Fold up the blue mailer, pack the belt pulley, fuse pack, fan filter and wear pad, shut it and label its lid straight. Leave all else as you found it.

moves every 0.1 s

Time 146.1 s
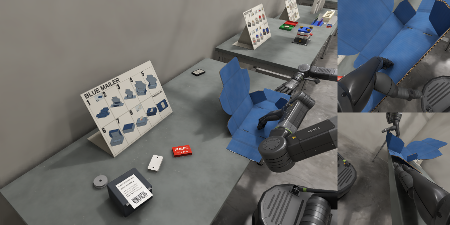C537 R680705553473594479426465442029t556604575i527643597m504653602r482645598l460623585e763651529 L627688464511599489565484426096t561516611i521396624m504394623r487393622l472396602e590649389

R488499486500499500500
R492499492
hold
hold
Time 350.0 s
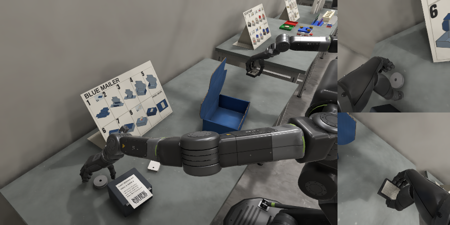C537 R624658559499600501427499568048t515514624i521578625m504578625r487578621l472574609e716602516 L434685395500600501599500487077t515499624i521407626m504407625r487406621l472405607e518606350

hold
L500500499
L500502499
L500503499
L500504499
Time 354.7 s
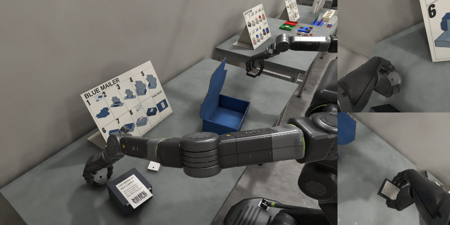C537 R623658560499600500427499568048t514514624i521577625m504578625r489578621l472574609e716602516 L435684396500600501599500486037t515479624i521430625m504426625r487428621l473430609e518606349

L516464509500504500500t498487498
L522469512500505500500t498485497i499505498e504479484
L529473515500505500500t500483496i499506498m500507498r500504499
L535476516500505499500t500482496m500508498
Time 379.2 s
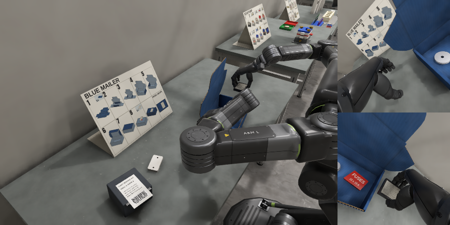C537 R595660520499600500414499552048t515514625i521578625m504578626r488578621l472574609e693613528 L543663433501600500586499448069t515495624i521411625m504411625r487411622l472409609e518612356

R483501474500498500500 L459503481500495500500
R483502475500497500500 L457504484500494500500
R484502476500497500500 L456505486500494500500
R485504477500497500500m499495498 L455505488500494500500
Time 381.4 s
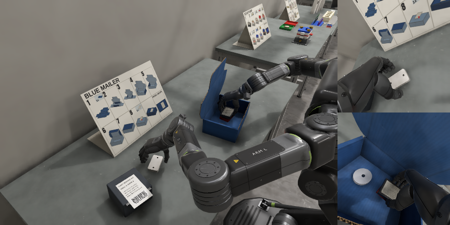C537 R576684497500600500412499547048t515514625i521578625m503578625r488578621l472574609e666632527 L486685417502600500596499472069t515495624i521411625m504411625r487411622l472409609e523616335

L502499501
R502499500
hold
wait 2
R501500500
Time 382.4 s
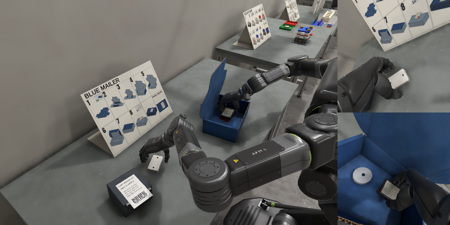C537 R576685497499600500412499547048t515514624i521577625m503578625r488578621l472574609e666632527 L487685418502600500596499472069t515495624i521411625m504411625r487411622l472409609e523616335

R502504500
R502504499500499500500
R501499500500500500500
hold
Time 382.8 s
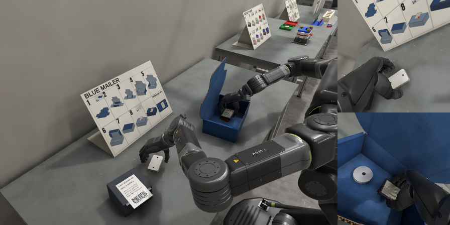C537 R577686497500600501412499547048t515514624i521578625m503578625r488578621l472574609e667633527 L487685418501600500596499472069t515495624i521411625m504411625r487411622l472409609e523616335

hold
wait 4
R501499499 L501500500
L501502500
L501503500
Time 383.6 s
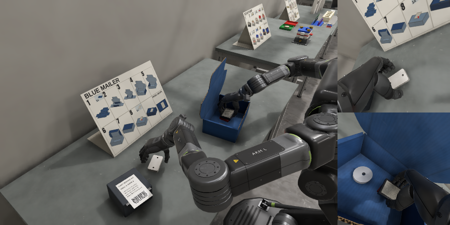C537 R577686497500600500412499547048t514514624i521578625m503578625r488578621l472574609e667633527 L487686418501600500596499472069t515495624i521411625m504411625r487411622l472409609e523617335

L501504500
L501503501
L501503501
L501503501500499501500
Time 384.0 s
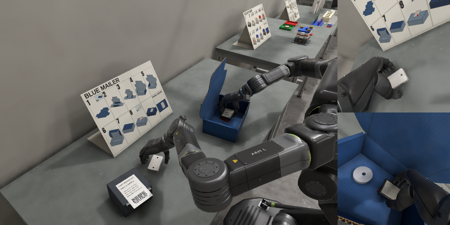C537 R577686497500600500412499547048t514514624i521577625m503578625r488578621l472574609e667633527 L487688418501600500596499472069t515495624i521411625m504411625r487411622l472409609e523617336

L501504500
L501504500
L501504500
Rt500521497m501495500 L501504501
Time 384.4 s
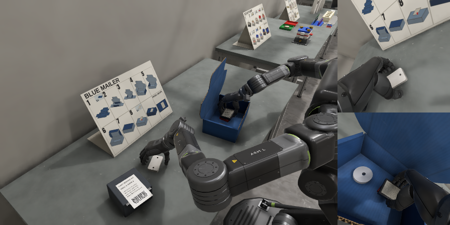C537 R577686497500600500412499547048t514514624i521577625m503578625r488578621l472574609e667633527 L487690418501600500596499473069t515495624i521411625m504411625r487411622l472409609e523618336

L501503501
L500503500
L501499500
hold
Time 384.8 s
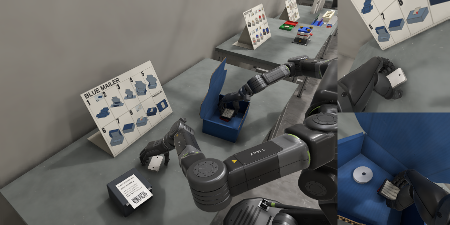C537 R577686497500600500412499547048t514514625i521577625m504578626r488578621l472574609e667633527 L487690418500600500596500473069t515495624i521411625m504412625r487411622l472409609e523619337

hold
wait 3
Rt501517498i500489498m500496499 Lt500497500i500502500m500502500r500502500l500503501
Rt500506500i500496500m500499500r500499500 Lt500492500i500508500m500508500r500508500l500509501
Rt500499500i500501500m500501500r500501500 L501498500t500488500i500512500m500512500r500512500l500513500
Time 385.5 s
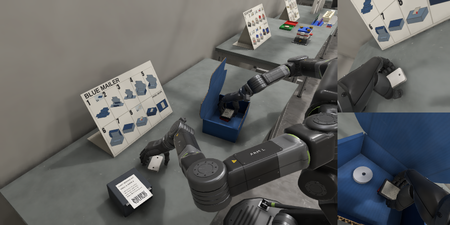C537 R577686497500600500412499547049t514513625i521577625m504578626r488578621l472574609e667633527 L487690418501600500596500473064t515493624i521414625m504413625r487413622l472413610e523619337

Rt500499500i500502500r500502500l500502500 Lt500488500i500512500m500512500r500512500
Rt500499500i500502500m500502500r500502500l500503500 Lt500489500i500512500m500512500r500512500l500509499
Rt500498500i500502500m500503500r500503500l500504500 Lt500490500i500505500m500510500r500505500l500505500
Rt500496500i500505500m500505500r500505500l500506500 Lt500503500i500501500m500502500r500505500l500506500
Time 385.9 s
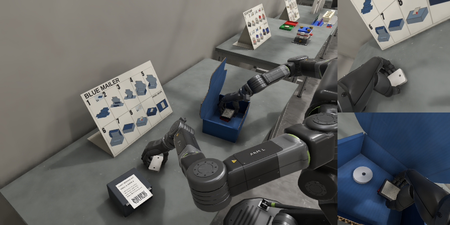C537 R577686497500600500412499547054t514511625i521580625m504580626r488580622l472577609e667633527 L487690419501600500596499473041t515482625i521427626m504427626r487427622l472426609e523619337

Rt501492500i500509500m500509500r500509500l500514499 Lt500494499i500503499r501501500
Rt501494500 Lt501486497i500507498m500501498r501502500l500502500
Lt501478496i499510498m500503499
Lt501480496m500504499r500503499
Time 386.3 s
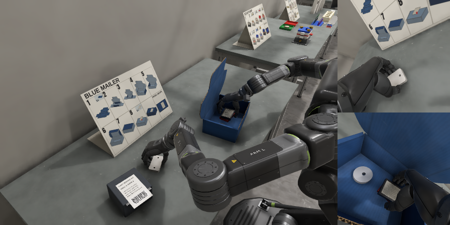C537 R577686497500600500412500547069t515505625i521588626m504589626r488589622l472591609e667633527 L487690419501600500596499473040t516481624i521427625m504426625r488427622l472429609e523619337

Lt501480496i499512498m501506499l500502500
Rl500499500 Lt500481496i500513498
Rt500501500
Rl500501500
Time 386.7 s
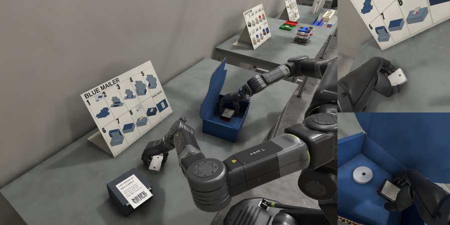C537 R577686497500600500412499547070t515504625i521589625m504589626r488589622l472590609e667633527 L487690419501600500596499473039t516481624i521427625m504427625r487427622l472431609e523619337

Rl500501500
hold
hold
R501492500 L501495499
R501483499 L501490499
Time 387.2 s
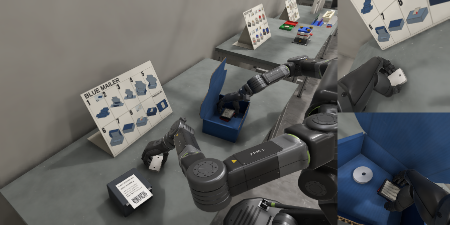C537 R577686497500600500412500547069t515505625i521589625m504589626r488589622l472591609e667633527 L487690418501600500596499473039t516481624i521427626m504427625r487427622l472431609e523619336

R502473499 L501484500
R503467498 L502481500
R505464499500498500500 L503480500
R507464499500495500500 L503480499
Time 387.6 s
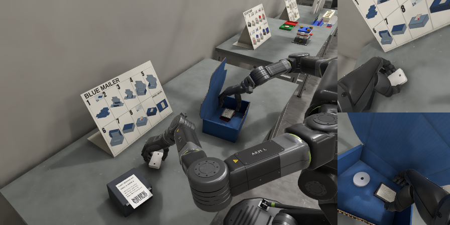C537 R577673496499600500412499547069t515505625i521589625m504589626r488589622l472591609e666628529 L487683419501600500596499473039t516481624i521427626m504427625r487427622l472431609e523616335

R512465501500492500500 L504481500500501500500
R517465504500489500500 L505482501501503500500
R518470508500487500500 L506483501501505500500
R515477510500485500500 L507484501500506500500
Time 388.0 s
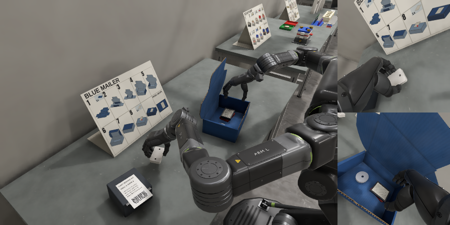C537 R583660498499600501406499534069t515505625i521589625m504589626r488589622l472591609e674620530 L489677419501600501595500469039t516481624i521427626m504427625r487427622l472431609e523614333

R513482511500484500500 L509484502500507500500
R512485512500483500500 L510485503500507500500t499480495
R513485514500482500500 L511485504500507500500
R514486515500482500500 L513485504500507500500
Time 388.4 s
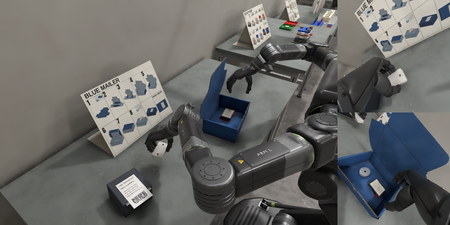C537 R588654503499600501401499511069t515505625i521589625m504589626r488589622l472591609e685614530 L492671420501600501592500460039t515481624i521427626m504427625r487427622l472431609e524612331

R514487516500482500500 L515486504500507500500
R514489516500482500500 L516487504500507500500
R515491517500482500500 L517488504500507499500e500493498
R515492518500482500500e516491496 L519488505500507499500e500493499
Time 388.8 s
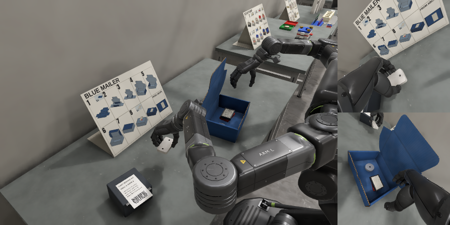C537 R593650509499600501401499486069t515505625i521589625m504589626r488589622l472591609e693611528 L498666422501600501588500452039t515481624i521427626m504427625r487427622l472431609e524610330

R516493519500482500500 L520489506500507500500e500494500
R516494520500483500500 L520489506500506500500
R514497517500485499500 L517492505500505500500
R511500512500489499500 L513495504500504500500
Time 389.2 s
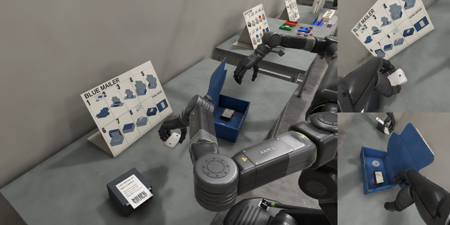C537 R599648516499600500407499464069t515505625i521589625m504589626r488589622l472591609e698608526 L506662424501600501583499444039t515481624i521427626m504427625r487427622l472431609e524609331

R505499506500494500500 L507497502
R502499502 L503498500501501499500
hold
hold
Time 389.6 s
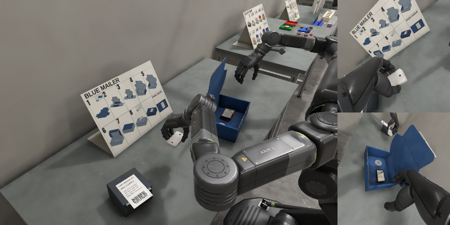C537 R601648518499600500409499459069t515505625i521589625m504589626r488589622l472591609e699608526 L508661424502600501582499443039t515481624i521427626m504427625r487427622l472431609e524608330

hold
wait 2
R500499499 L499500499
hold
hold
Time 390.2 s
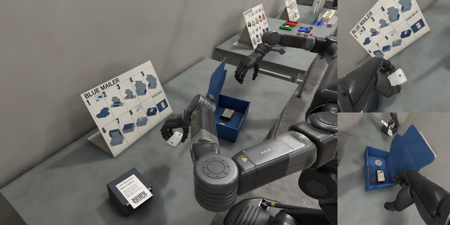C537 R601648518499600500409499459069t515505625i521589625m504589626r488589622l472591609e699608526 L507662424502600501582499443039t515481624i521427626m504427625r487427622l472431609e524609330

hold
B498497502
B494489506
R501499500 L502498500500500501500t501480496m499506499r500502500 B487477512
B480464518
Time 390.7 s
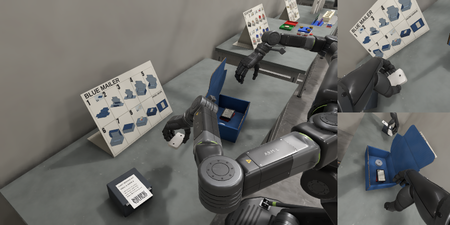C537 R602648519500600500410500457069t515505625i521589625m504589626r488589622l472591609e701608529 L510662423502600502583499444039t515481624i521427626m504427625r487427622l472431609e530609330

B474454523
L504497502 B471448527
B469445529
B469445529
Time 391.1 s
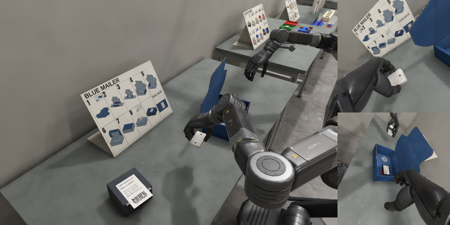C537 R617648526499600500413499451069t515505625i521589625m504589626r488589622l472591609e713608543 L532661424501600502587500450039t515481624i521427626m503427626r487427622l472431609e557609332

B471448527
B476455523
B480463519
B486476513
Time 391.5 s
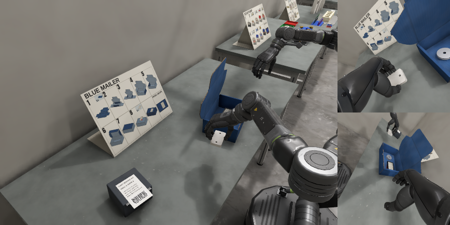C537 R629648534499600500417499445069t515505625i521589625m504589626r488589622l472591609e723608556 L551661426500600501590500456039t515481624i521427626m503427626r487427622l472431609e582609336

B493488506
L497501497500500499500
hold
hold
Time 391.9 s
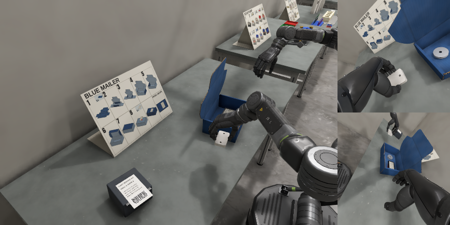C537 R629648534499600500417499444069t515505625i521589625m504589626r488589622l472591609e724608559 L553662426501600501591499457039t515481624i521427626m503427626r487427622l472431609e586609336

hold
hold
hold
hold
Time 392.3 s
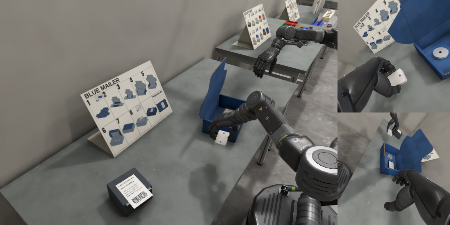C537 R630648535499600500417499444069t515505625i521589625m504589626r488589622l472591609e725608559 L554661426501600501590499457039t515481624i521427626m503427626r487427622l472431609e586609336

hold
R498497500501497502500i500499500m500498500r500498500l500497501 L501499504
R497495502501494503500t500504500i500496500m500495500r500496500l500496501 L503499509500501500500
R495493503501490505500 L505499516500502500500
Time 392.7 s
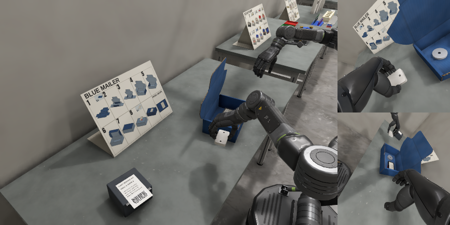C537 R629647535497600501419498441067t515506625i521588625m504587626r488587622l472588609e724608559 L554661428501600501590499457039t515481624i521427626m503427626r487427622l472431609e585609338

R493492504502487507500 L505500519500503500500
R492492504502485508500t500504500i500497500 L506500522500503500500
R492491504502485508500t500501500i500499500 L506499522500503501500
R491492503502486508500t500504500i500497500m500499499 L506499522500503501500
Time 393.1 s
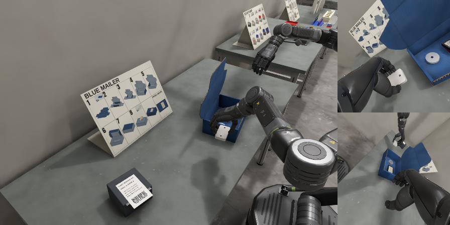C537 R625644537487599502433492426059t515510625i521584625m504584626r488585622l472587610e722609559 L556662436501600501588499453039t515481624i521427626m503427626r487427622l472431609e581610345

R490492503502486508500t500499500i500501500m500500499 L506499522500503500500
R490492503503485508500 L507500522500503500500
R489492503503485508500m500501500 L506500522500503500500e492499521
R488493502502485508500 L506500522500503500500
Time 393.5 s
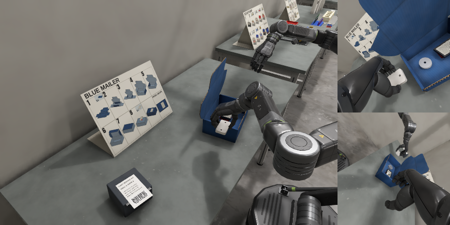C537 R621641538476597501450489414059t515510625i521584625m504584625r488585622l472587610e717610560 L559662445501600501586499450039t515481624i521427626m503427626r487427622l472431609e578611353

R487493502502486508500 L506499521500503500500
R488494501502486507500 L506499520
R488495501503485507500 L505499520501503501500
R487495501503485508500 L505500521501503501500
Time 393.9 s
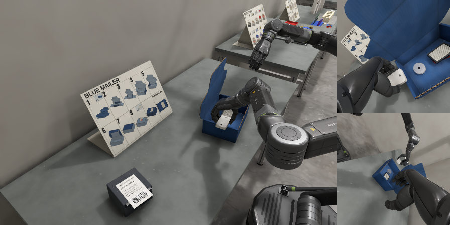C537 R615639539466594498470487405060t515509625i521584625m504584625r488585622l472587610e710613560 L561662454501600501584500446039t515481624i521427626m503427626r487427622l472431609e575611361

R487496502502485508500 L505502522500503500500
R487496502502486508500 L506503523500503500500
R486497501502486508500e480501499 L506505524500503500500
R485497500503486508500 L506507524500503500500
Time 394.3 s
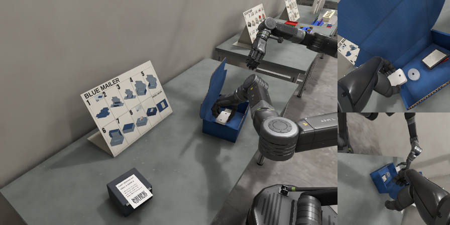C537 R609638540456590492491487401060t515509625i521584625m504584625r488585622l472587610e703614560 L563664464501600501582500443039t515481624i521427626m503427626r487427622l472431609e574613370

R484497499503485508500 L506508523500503500500e498503524
R483497498503485508500 L505509520e499503520
R481497497502485508500 L503510516501502501500e500504516
R480497496502486508500 L503512511501502500500
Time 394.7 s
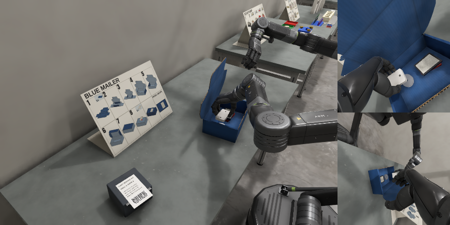C537 R602637540449585485513491401060t515509625i521584625m504584625r488585622l472587610e693615559 L565668473501600500580500440039t515481624i521427626m503427626r487427622l472431609e574614379

R479498496503486508500 L502513507500502500500
R478498495503486508500 L502515504
R478498495503485507500 L502518502m501506498r500503499
R477499495503485507500 L502521501
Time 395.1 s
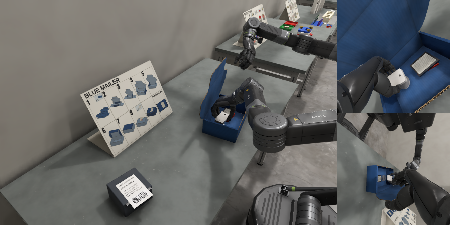C537 R593637538444579477534497406060t515509625i521584625m504584625r488585622l472587610e680615555 L566674475501600500579499439039t515481624i521427626m503427626r487427622l472431609e574618381

R477499495503486508500 L501522501
R481499495502489507500 L501520500
R486498496502492505500 L501515500
R493498497501495502500 L501507500
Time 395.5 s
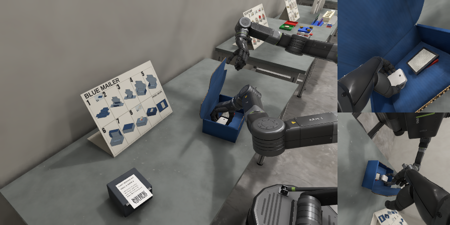C537 R585636537441575470549503413060t515509625i521584625m504584625r488585622l472587610e669614551 L566683476501600500579499439039t515481624i521428626m504427625r487427622l472431609e575623382

hold
hold
L501499499
hold
L500500499
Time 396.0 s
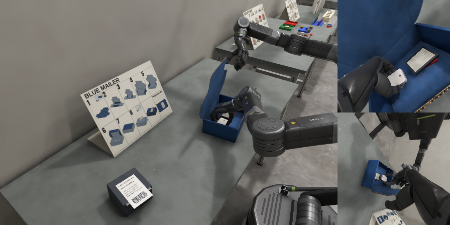C537 R584636536441575469550503414060t515509625i521584625m504584625r488585622l472587610e668614550 L566683476501600500579499439039t515481624i521428626m504427625r487427622l472431609e575623382

L500501499
L501502499
L501503498
L501503498
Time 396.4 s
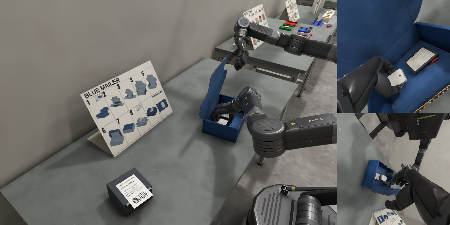C537 R584636536441575469550503414060t515509625i521584625m504584625r488585622l472587610e668614550 L566685476501600500579499439039t515481624i521428626m504427625r487427622l472431609e576624382

L501503499
L501503499501501500500
L501503499
L501503498
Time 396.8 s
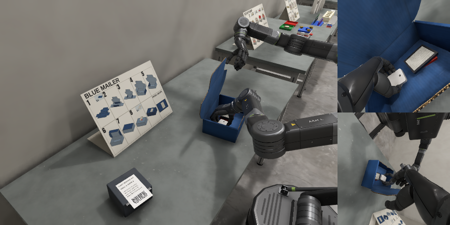C537 R584636536441575469550503414060t515509625i521584625m504584625r488585622l472587610e668614550 L566686476501600501579500438039t515481624i521428626m504427625r487428621l472431609e576625382

L501499499
hold
hold
hold
